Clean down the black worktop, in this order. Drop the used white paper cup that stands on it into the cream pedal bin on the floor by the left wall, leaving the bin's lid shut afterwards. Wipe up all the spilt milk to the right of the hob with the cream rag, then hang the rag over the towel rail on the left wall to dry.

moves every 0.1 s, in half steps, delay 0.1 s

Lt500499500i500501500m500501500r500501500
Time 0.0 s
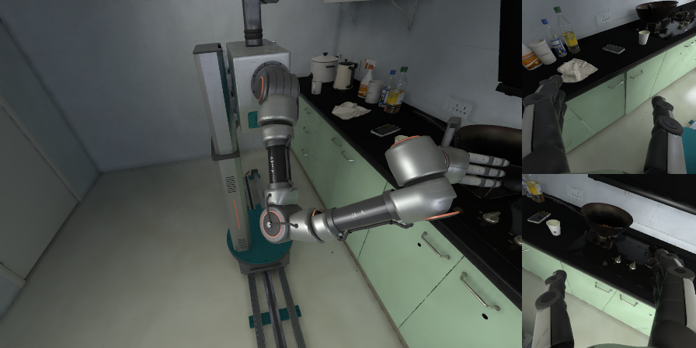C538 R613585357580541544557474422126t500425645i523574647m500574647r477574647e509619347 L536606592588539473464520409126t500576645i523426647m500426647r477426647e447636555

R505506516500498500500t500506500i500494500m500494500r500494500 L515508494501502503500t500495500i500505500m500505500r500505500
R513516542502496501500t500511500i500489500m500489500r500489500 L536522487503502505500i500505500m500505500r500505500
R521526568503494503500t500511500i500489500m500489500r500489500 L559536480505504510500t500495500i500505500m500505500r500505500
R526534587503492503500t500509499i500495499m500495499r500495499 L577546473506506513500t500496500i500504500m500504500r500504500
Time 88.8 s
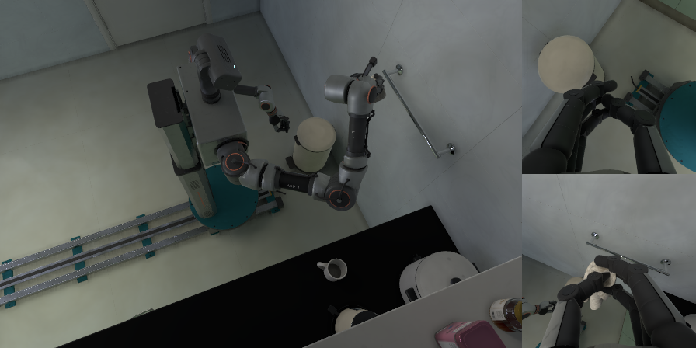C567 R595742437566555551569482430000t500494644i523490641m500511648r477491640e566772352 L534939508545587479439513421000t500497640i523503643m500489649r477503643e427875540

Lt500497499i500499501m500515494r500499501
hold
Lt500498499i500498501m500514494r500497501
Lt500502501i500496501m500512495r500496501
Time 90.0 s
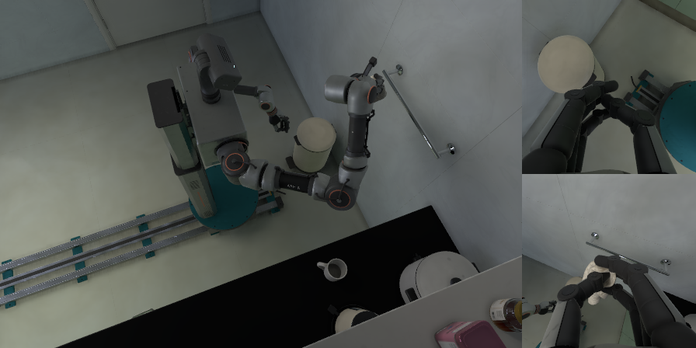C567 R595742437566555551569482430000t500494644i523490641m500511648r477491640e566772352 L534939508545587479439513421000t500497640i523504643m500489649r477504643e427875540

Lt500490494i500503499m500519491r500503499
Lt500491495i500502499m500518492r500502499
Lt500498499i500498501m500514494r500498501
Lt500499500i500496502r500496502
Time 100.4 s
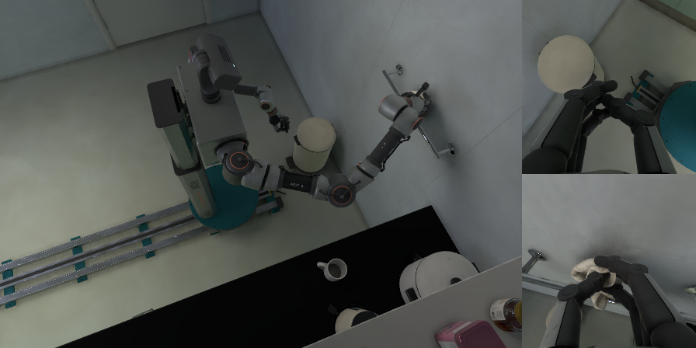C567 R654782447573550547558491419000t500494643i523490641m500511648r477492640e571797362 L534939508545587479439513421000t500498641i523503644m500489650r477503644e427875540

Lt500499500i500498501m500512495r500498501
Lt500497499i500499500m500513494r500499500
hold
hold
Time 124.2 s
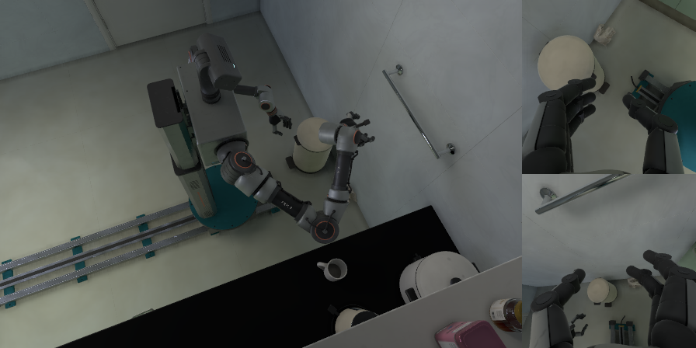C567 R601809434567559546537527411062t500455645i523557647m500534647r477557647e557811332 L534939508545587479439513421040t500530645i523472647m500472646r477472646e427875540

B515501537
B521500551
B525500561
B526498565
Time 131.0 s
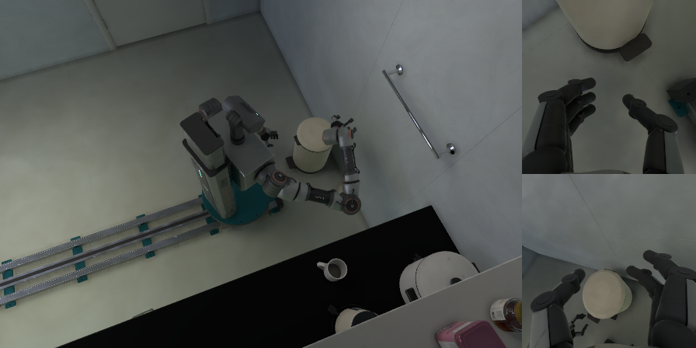C567 R612908499545559567567527431062t500455645i523557647m500534647r477557647e607911388 L522999544550587497472513405040t500530645i523472647m500472646r477472646e411975534

hold
R503528490497502501500t500498500i500497500m500512500r500497500 L500502500
R506556480492504502500i500491500r500492500
R509574475486506504500t500499500i500500501r500501500
R509588471486508504500t500506500i500499500m500501499r500500501
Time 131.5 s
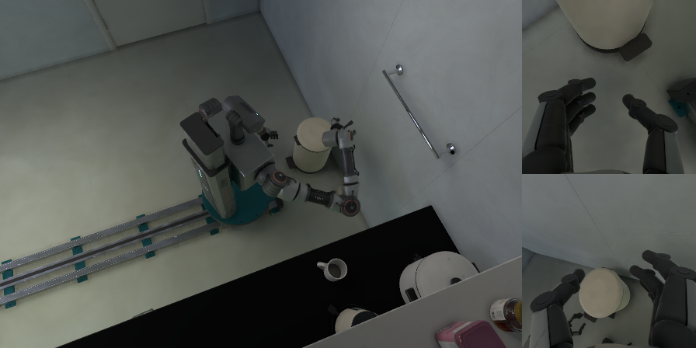C567 R613915497546561565565526429070t500454645i523554647m500542647r477554647e606912386 L522999544550587497472513405040t500530645i523472647m500472646r477472646e411975534

R508594468486508504500t500499500i500496500m500502500r500496500
R508596468484506505500
R510594469484506505500m500502500r500492499
R511594467486508506500i500496500r500496500
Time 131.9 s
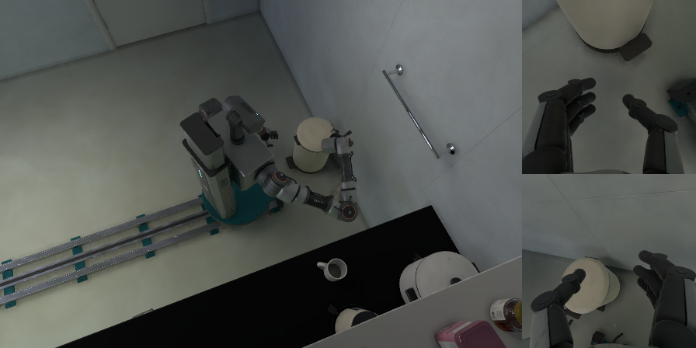C567 R615938489547570554560519422074t500454645i523550647m500545647r477550647e602918378 L522999544550587497472513405040t500530645i523472647m500472646r477472646e411975534

R511594467486508504500t500502500i500499500m500498500r500499500
R510596469486506504500t500510500i500495500m500494500r500497500
R512596470486506504500t500500501i500499500m500499500r500499500
R512594468486506504500t500497500i500499500m500502500
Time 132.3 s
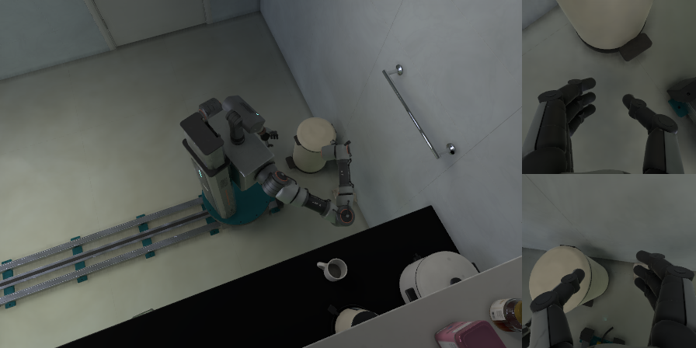C567 R617957483547576545556514418071t500455645i523547647m500544647r477547647e600922374 L522999544550587497472513405040t500530645i523472647m500472646r477472646e411975534

R512594468491506504500
R512594470494504503500
R514594469494504503500
R514594469494504503500
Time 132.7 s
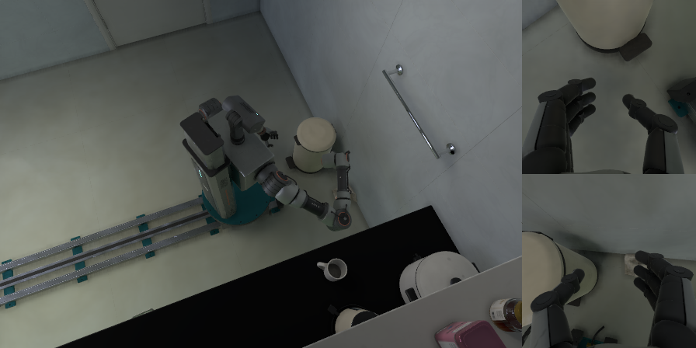C567 R619978476546581537552509415075t500453645i523546647m500545647r477546647e596927371 L522999544550587497472513405040t500530645i523472647m500472646r477472646e411975534

R513596471494502503500
R513596471494502503500
R514594469494504503500
R514594469494504503500
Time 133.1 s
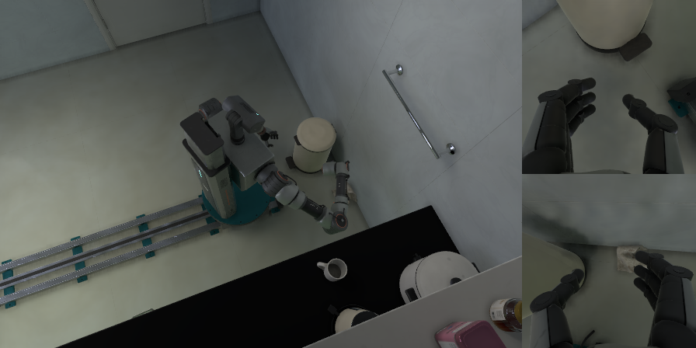C567 R623999469544584532550506414075t500452645i523546647m500545647r477546647e593932369 L522999544550587497472513405040t500530645i523472647m500472646r477472646e411975534

R515594472494502503500
R515594472494502503500
R513596471494504503500
R514594469494504503500
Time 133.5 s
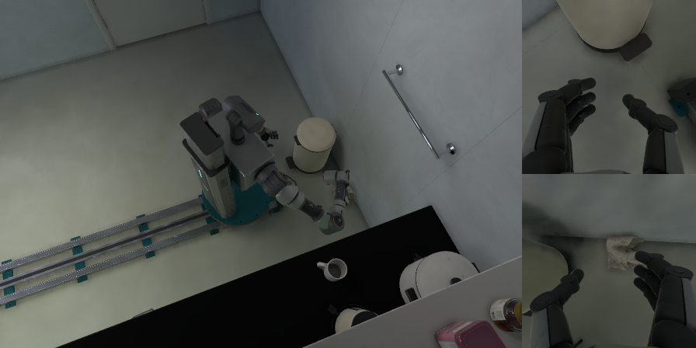C567 R626999462542587526548504412075t500452645i523546647m500546647r477546647e590938370 L522999544550587497472513405040t500530645i523472647m500472646r477472646e411975534

R513592471494504503500
R515588472495502504500e493526526
R510572476496502503500
R507550483497502501500
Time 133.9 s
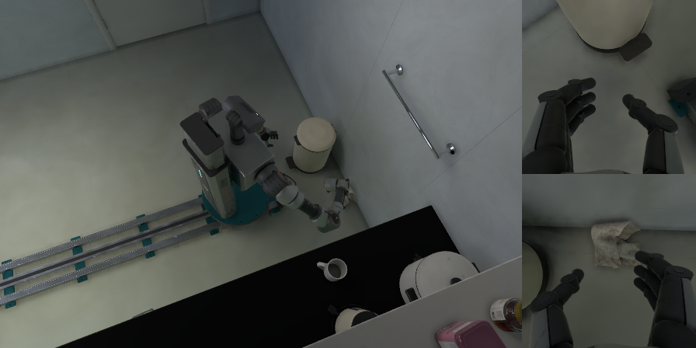C567 R629999455539589521545501411076t500452645i523546647m500546647r477546647e587946376 L522999544550587497472513405040t500530645i523472647m500472646r477472646e411975534

R505524491
R501506498
R500500500
hold
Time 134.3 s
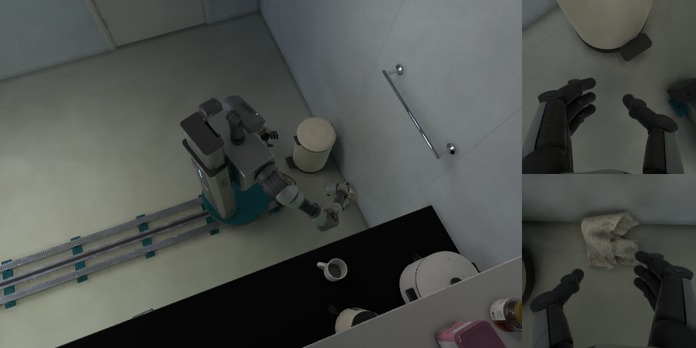C567 R630999453539590520545500411076t500452645i523546647m500546647r477546647e586947378 L522999544550587497472513405040t500530645i523472647m500472646r477472646e411975534

R500504500t500502500i500498500m500497500r500497500
R504522500499502502500t500505500i500496500m500495500r500495500
R508542502499504502500
R507554504500504500500t500504500i500495500m500495500r500495500
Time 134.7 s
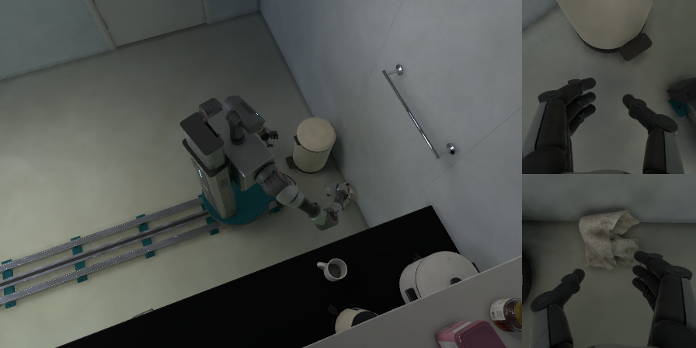C567 R631999453539590519544500410070t500455645i523544647m500543647r477543647e586948379 L522999544550587497472513405040t500530645i523472647m500472646r477472646e411975534

R508558502500504500500t500504500i500495500m500495500r500495500
R508560502499504502500t500504500i500495500m500495500r500495500
R508556502499504502500t500505500i500495500m500495500r500495500
R508546502t500505500i500495500m500495500r500495500
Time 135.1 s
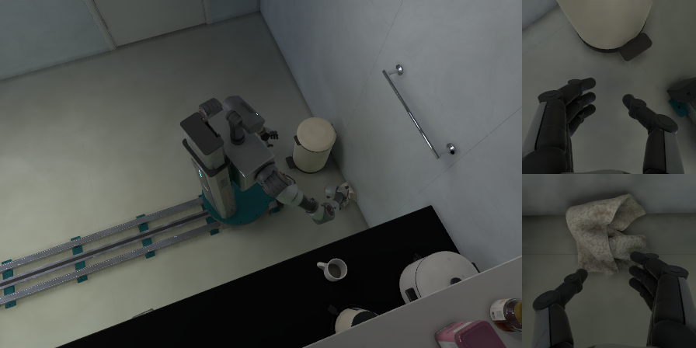C567 R633999454538591518541501409059t500459645i523538647m500537647r477537647e582956391 L522999544550587497472513405040t500530645i523472647m500472646r477472646e411975534

R506536501t500505500i500495500m500495500r500495500
R504532500t500505500i500495500m500495500r500495500
R502528501t500505500i500495500m500495500r500495500
R499516502t500505500i500494500m500495500r500495500
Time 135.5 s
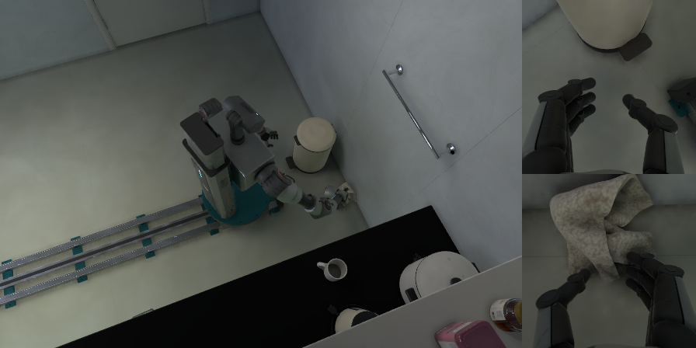C567 R634999454538591517540501409050t500464645i523533647m500532647r477532647e581958397 L522999544550587497472513405040t500530645i523472647m500472646r477472646e411975534

R500504500t500505500i500494500m500495500r500495500
R501500498498502499500t500505500i500494500m500494500r500494500
Rt500505500i500494500m500494500r500495500
Rt500505500i500494500m500494500r500495500
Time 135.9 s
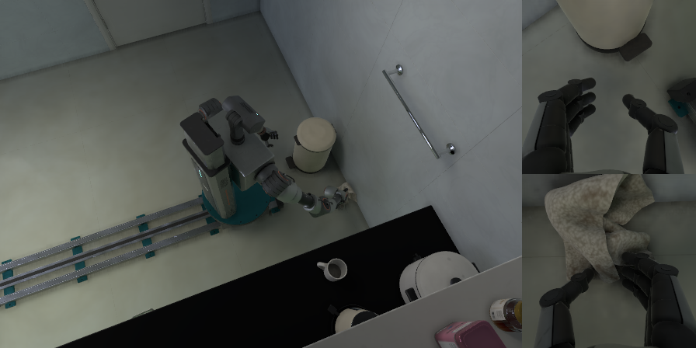C567 R634999454539591517540500408037t500470645i523525647m500525647r477525647e580959399 L522999544550587497472513405040t500530645i523472647m500472646r477472646e411975534

Rt500506500i500494500m500494500r500495500
Rt500506500i500494500m500494500r500495500
Rt500506500i500494500m500494500r500495500
Rt500506500i500494500m500494500r500494500
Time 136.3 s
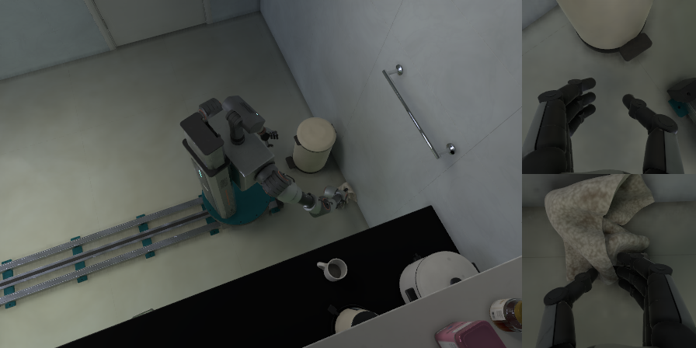C567 R634999454539591516540500408026t500475645i523519647m500519647r477520647e580959400 L522999544550587497472513405040t500530645i523472647m500472646r477472646e411975534

Rt500506500i500494500m500494500r500494500
Rt500506500i500494500m500494500r500494500
Rt500506500i500494500m500494500r500494500
Rt500506500i500493500m500494500r500494500
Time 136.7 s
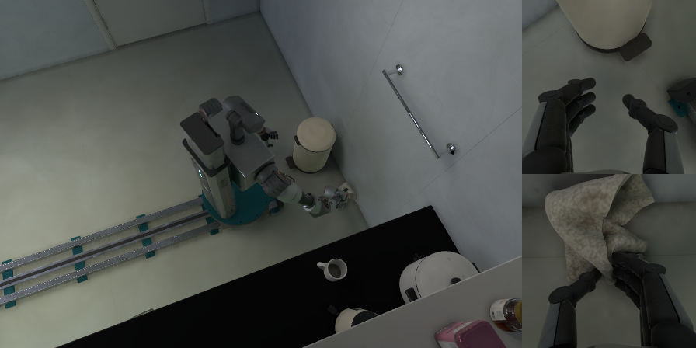C567 R634999454539591516540500408013t500482645i523513647m500512647r477514647e580959400 L522999544550587497472513405040t500530645i523472647m500472646r477472646e411975534

Rt500506500i500493500m500494500r500494500
Rt500506499i500493499m500494499r500494499
Rt500506499i500493499m500493499r500494499
Rt500507499i500493499m500492499r500494500
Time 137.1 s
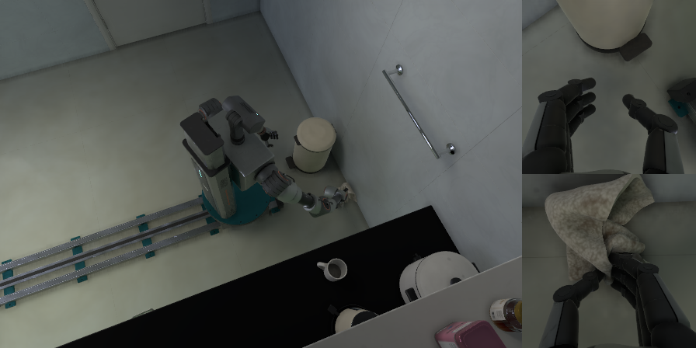C567 R634999454539591516540500408004t500486646i523506647m500508648r477507647e580959400 L522999544550587497472513405040t500530645i523472647m500472646r477472646e411975534

Rt500502499m500495499
Rm500497498r500495500
Rt500514494i500493497m500490495r500495497
Rt500525488i500488494m500484493r500491495
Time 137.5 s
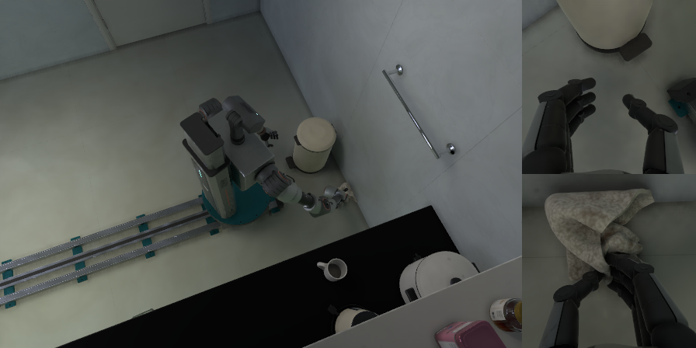C567 R634999454539591516540500408003t500486646i523501647m500507648r477500646e580959400 L522999544550587497472513405040t500530645i523472647m500472646r477472646e411975534

Rt500532481i500485491m500480490r500488492
Rt500530482m500479490r500491494
R500498500t500528483i500490494r500495497
R497478501i500493496r500499500
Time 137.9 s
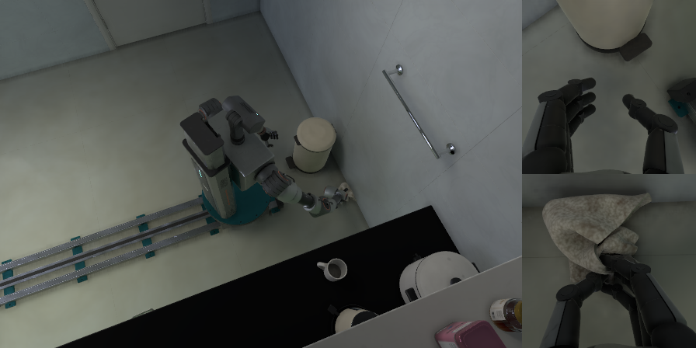C567 R634999454539591516540500408000t500491644i523493643m500509649r477490639e580959400 L522999544550587497472513405040t500530645i523472647m500472646r477472646e411975534

R497456501
R496446498
R494442499
R490430502501496498500
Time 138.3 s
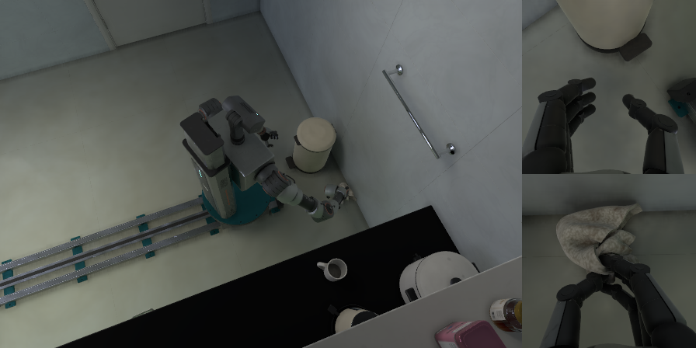C567 R633999454539591516540499408000t500492644i523493642m500510649r477490640e582956392 L522999544550587497472513405040t500530645i523472647m500472646r477472646e411975534

R486416501504494497500
R479406500502494496500
R476404503502494496500
R480420503502496496500
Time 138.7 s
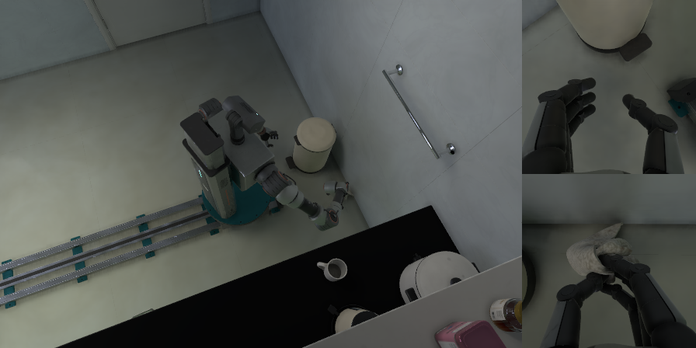C567 R629999454541589519543500410000t500492644i523493642m500510649r477490640e586947378 L522999544550587497472513405040t500530645i523472647m500472646r477472646e411975534

R487442502
R493470501500498500500
hold
hold
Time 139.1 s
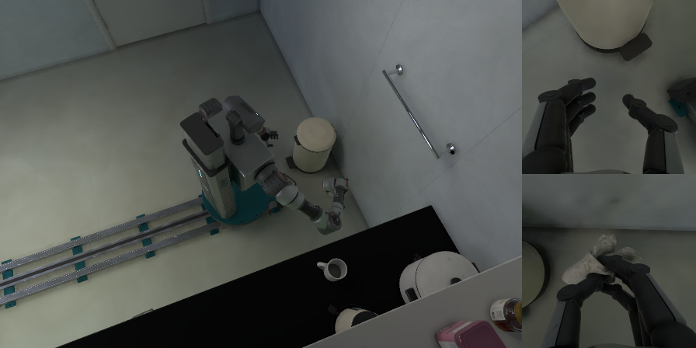C567 R627999454542588521545500410000t500492644i523492642m500510649r477490640e588942372 L522999544550587497472513405040t500530645i523472647m500472646r477472646e411975534

hold
hold
hold
hold
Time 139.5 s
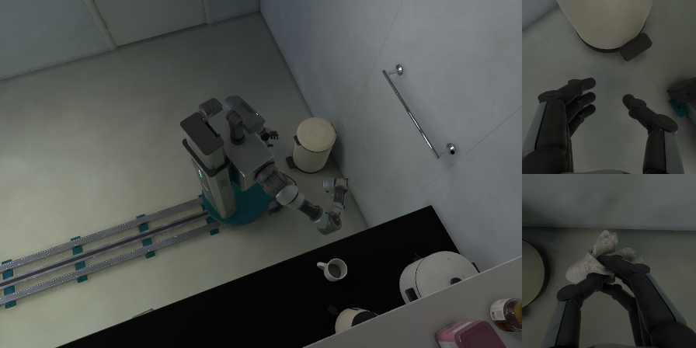C567 R627999454542588521545500411000t500492644i523492642m500510649r477490640e588942372 L522999544550587497472513405040t500530645i523472647m500472646r477472646e411975534

hold
hold
hold
hold
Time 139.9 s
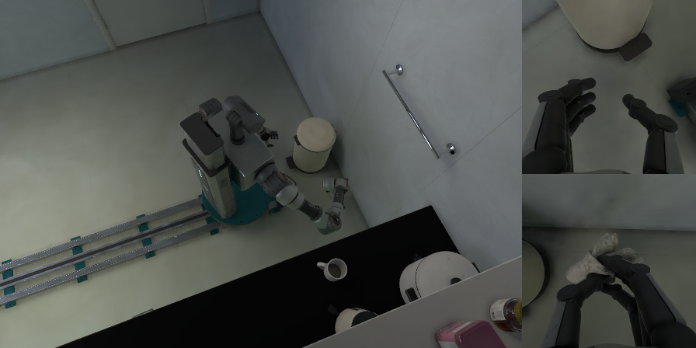C567 R627999454542588521545500411000t500492644i523492642m500510649r477490640e588942372 L522999544550587497472513405040t500530645i523472647m500472646r477472646e411975534

hold
hold
hold
hold
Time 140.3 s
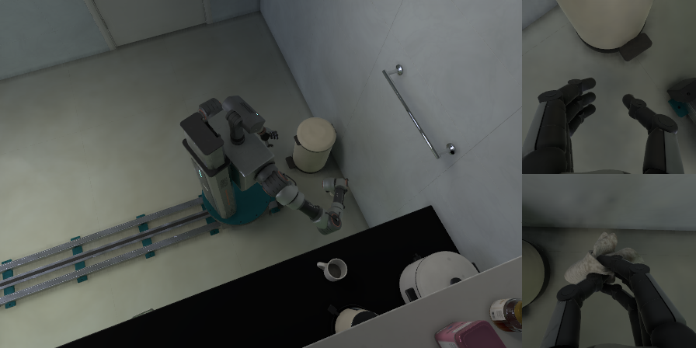C567 R627999454542588521545500411000t500492644i523492642m500510649r477490640e588942372 L522999544550587497472513405040t500530645i523472647m500472646r477472646e411975534

hold
hold
hold
hold
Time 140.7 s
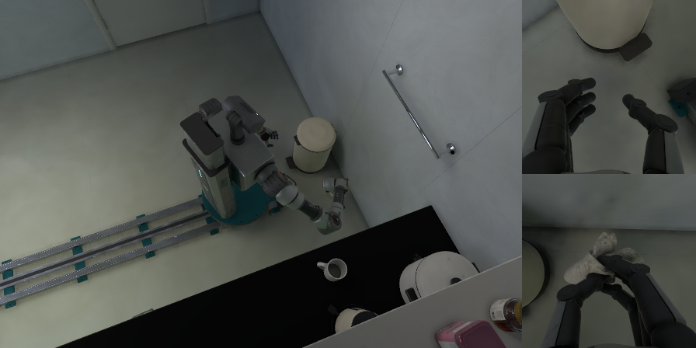C567 R627999454542588521545500411000t500492644i523492642m500510649r477490640e588942372 L522999544550587497472513405040t500530645i523472647m500472646r477472646e411975534

hold
hold
hold
hold
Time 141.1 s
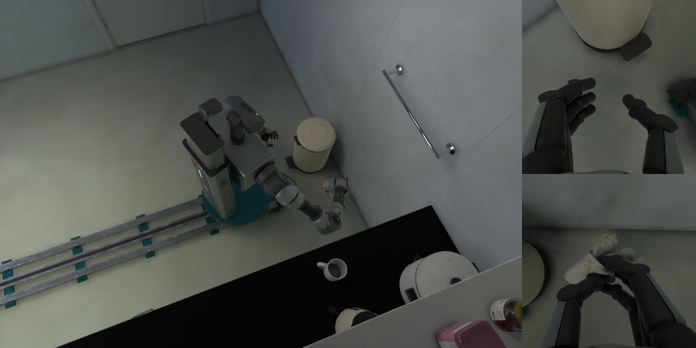C567 R627999454542588521545500411000t500492644i523492642m500510649r477490640e588942372 L522999544550587497472513405040t500530645i523472647m500472646r477472646e411975534

hold
hold
hold
hold
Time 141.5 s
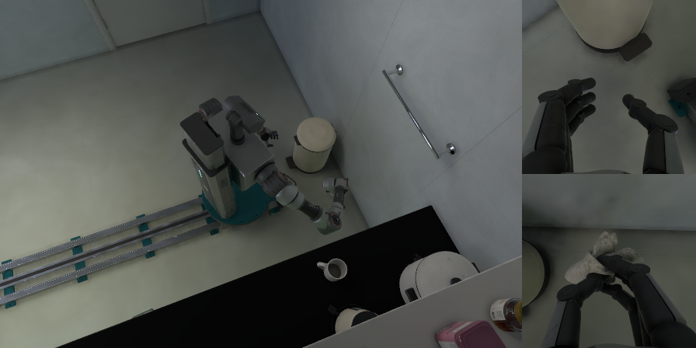C567 R627999454542588521545500411000t500492644i523492642m500510649r477490640e588942372 L522999544550587497472513405040t500530645i523472647m500472646r477472646e411975534

hold
hold
hold
hold
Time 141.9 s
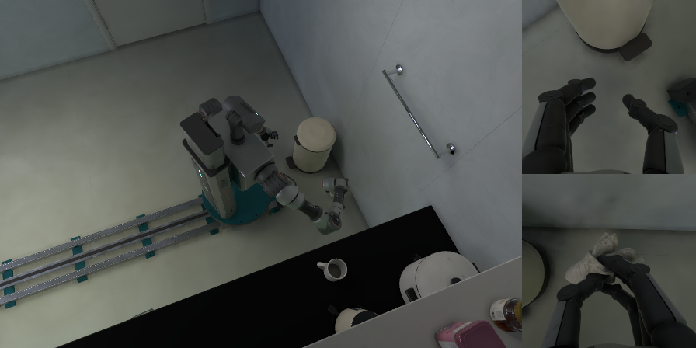C567 R627999454542588521545500411000t500492644i523492642m500510649r477490640e588942372 L522999544550587497472513405040t500530645i523472647m500472646r477472646e411975534

hold
hold
hold
hold
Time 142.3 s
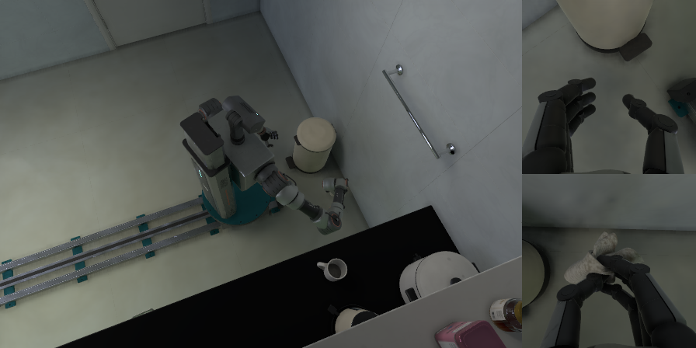C567 R627999454542588521545500411000t500492644i523492642m500510649r477490640e588942372 L522999544550587497472513405040t500530645i523472647m500472646r477472646e411975534

hold
hold
Ri500510503
Ri500507500
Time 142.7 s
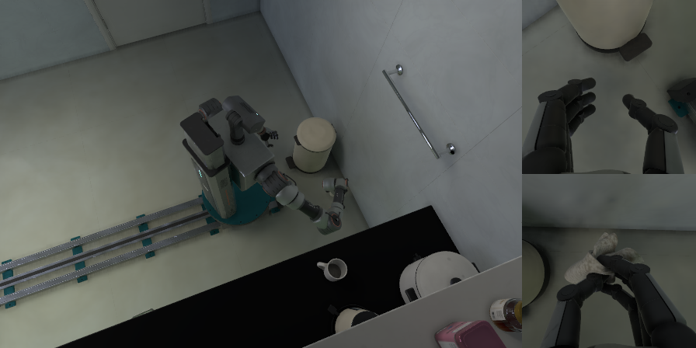C567 R627999454542588521545500411000t500492644i523494643m500510649r477490640e588942372 L522999544550587497472513405040t500530645i523472647m500472646r477472646e411975534

Ri500509502
Ri500513504
Ri500515505
Ri500514504
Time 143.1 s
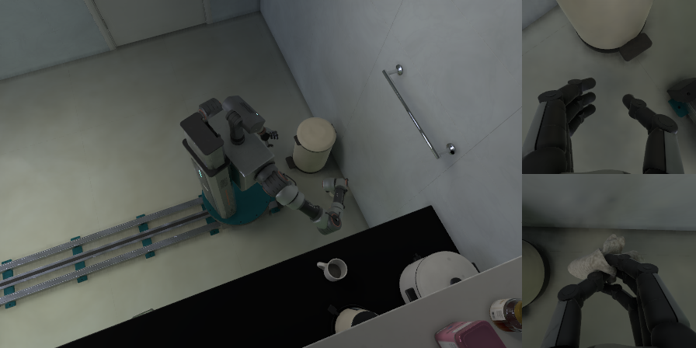C567 R627999454542588521545500411000t500494644i523505646m500511649r477490640e588942372 L522999544550587497472513405040t500530645i523472647m500472646r477472646e411975534

Ri500513503
Ri500513502
Ri500512501
Ri500512501
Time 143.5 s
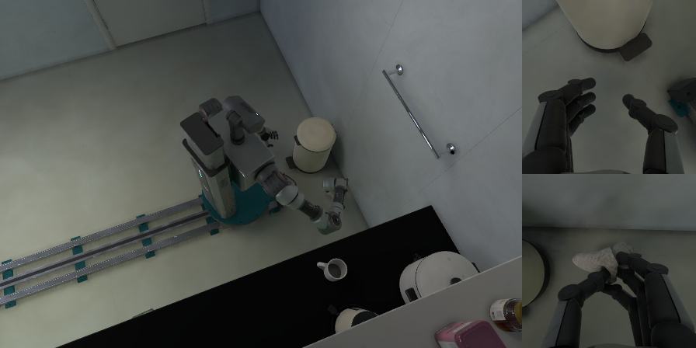C567 R627999454542588521545500411000t500494643i523521649m500512649r477490640e588942372 L522999544550587497472513405040t500530645i523472647m500472646r477472646e411975534

Ri500512500
Ri500512500
Ri500512499
Ri500512499
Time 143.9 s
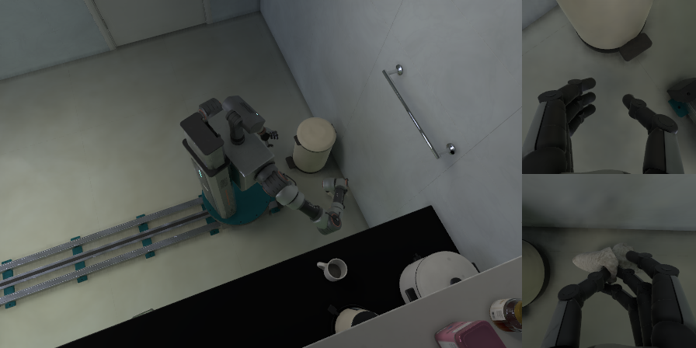C567 R627999454542588521545500411000t500494643i523535650m500512649r477490640e588942372 L522999544550587497472513405040t500530645i523472647m500472646r477472646e411975534

Ri500512498
Ri500512498
Ri500510498
hold
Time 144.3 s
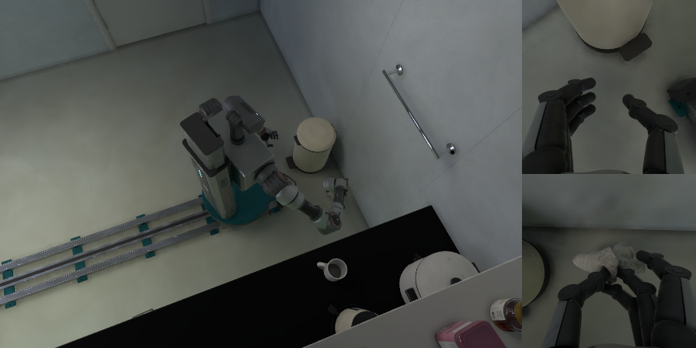C567 R627999454542588521545500411000t500494643i523549648m500512649r477490640e588942372 L522999544550587497472513405040t500530645i523472647m500472646r477472646e411975534

R500496500 L500498500
R500492500e500490500 L500492500e500492500
R500486500e502482501 L500484500e501484498
R500478500e500476500 L500480500e501478498
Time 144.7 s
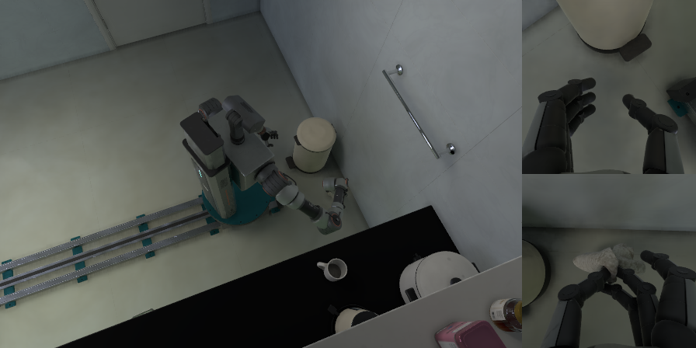C567 R627999454542588521545500411000t500494643i523554647m500512649r477490640e588941372 L522999544550587497472513405040t500530645i523472647m500472646r477472646e411975534

R500472500e500472500 L500474500e500472500
R500468500e500466500 L500468500e500466500
R500462500e500462500 L500462500e500462500
R500456500e501458498 L500456500e499460502
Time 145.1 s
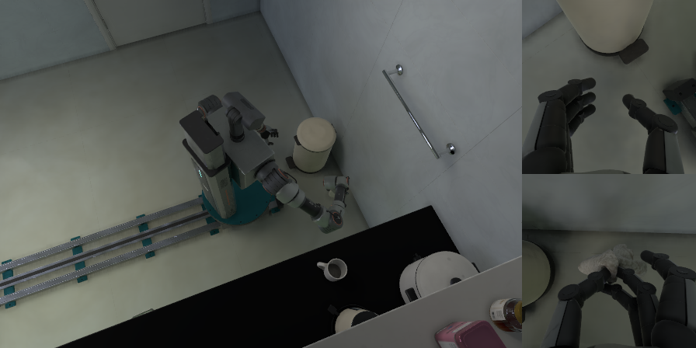C567 R627999454542588521545500411000t500495643i523554647m500512649r477490640e588932372 L522999544550587497472513405040t500530645i523472647m500472646r477472646e411966534

R500452500e502456496 L500452500e498458504
R500452500e500456496 L500452500e499458502
R502454501e499458497 L500454500e500458500
R500458500e501458498 L500456500e500458500
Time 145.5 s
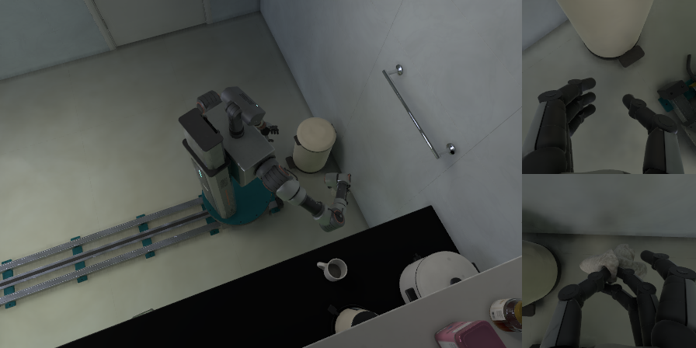C567 R627999454542588521545500411000t500495643i523554647m500512649r477490640e588925371 L522999544550587497472513405040t500530645i523472647m500472646r477472646e411959535

R500460500e500458500 L500460500e500460500
R500460500e500460500 L500462500e500460500
R500460500e500460500 L500460500e500460500
R500462500e500460500 L500462500e500460500
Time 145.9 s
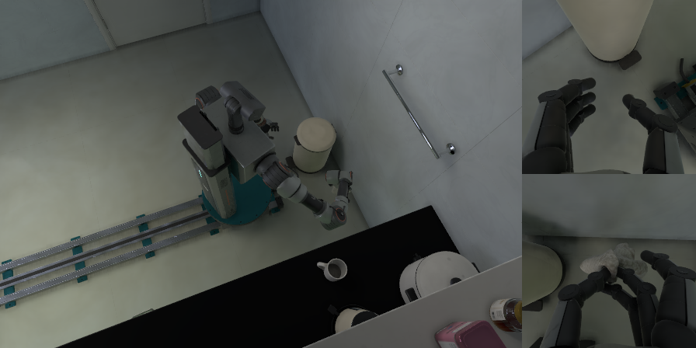C567 R627999454542588521545500411000t500495643i523554647m500512649r477490640e588913371 L522999544550587497472513405040t500530645i523472647m500472646r477472646e411948535

R500460500e500460500 L500460500e500460500
R500460500e500460500 L500460500e500460500
R500458500e500460500 L500460500e500460500
R500460500e500460500 L500462500e500460500
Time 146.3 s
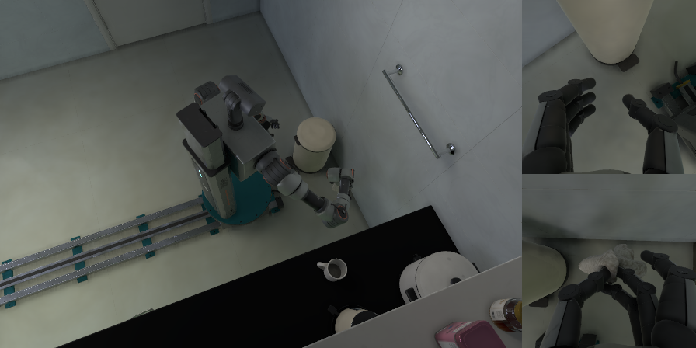C567 R627999454542588521545500411000t500495643i523554647m500512649r477490640e588907371 L522999544550587497472513405040t500530645i523472647m500472646r477472646e411941535

R500462500e500460500 L500462500e500460500
R500462500e500460500 L500462500e501460498
R500458500e500460500 L500458500e500460500
R500458500e500460500 L500458500e500460500
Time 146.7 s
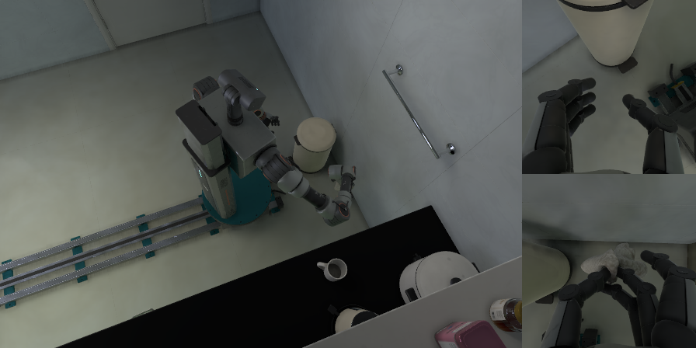C567 R627988454542588521545500411000t500495643i523554647m500512649r477490640e588895371 L522992544550587497472513405040t500530645i523472647m500472646r477472646e411930535

R500462500e500460500 L500460500e500460500
R500462500e500460500 L500462500e500460500
R500458500e501460498 L500460500e500460500
R500458500e501460498 L500460500e500460500
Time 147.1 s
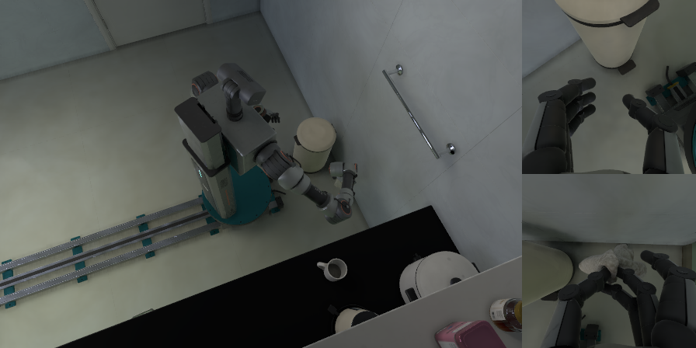C567 R627981454542588521545500411000t500495643i523554647m500512649r477490640e588889371 L522984544550587497472513405040t500530645i523472647m500472646r477472646e411923535

R500462500e500460500 L500462500e500460500
R500462500e500462500 L500462500e500460500
R500460500e500460500 L500458500e500460500
R500460500e500460500 L500460500e500460500
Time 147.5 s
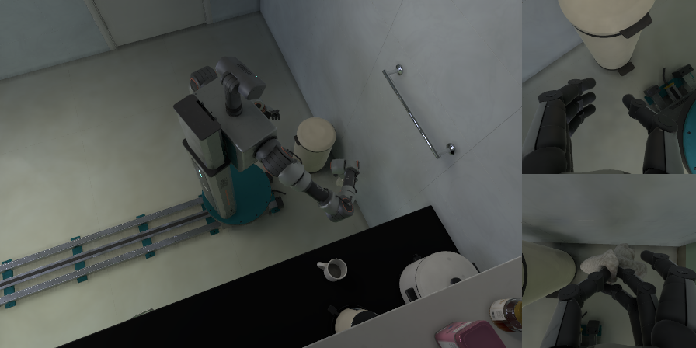C567 R627971454542588521545500411000t500495643i523554647m500512649r477490640e588877371 L522974544550587497472513405040t500530645i523472647m500472646r477472646e411912535

R500460500e500460500 L500462500e500460500
R500460500e500460500 L500460500e500460500
R500462500e500460500 L500460500e500460500
R500462500e500460500 L500462500e500460500
